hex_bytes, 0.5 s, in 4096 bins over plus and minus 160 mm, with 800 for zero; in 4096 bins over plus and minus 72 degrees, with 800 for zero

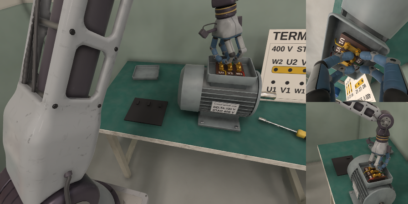R 244 304 523, 20 97 -14, -27 19 94, 12, tips 19 -14 130, 18 14 131, -18 13 130, -18 -13 130. Base. Camera 535, -5 68 73, 100 7 0

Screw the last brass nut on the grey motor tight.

85C8BE7DA749735263E74800800800800800800800800800800800800800800800
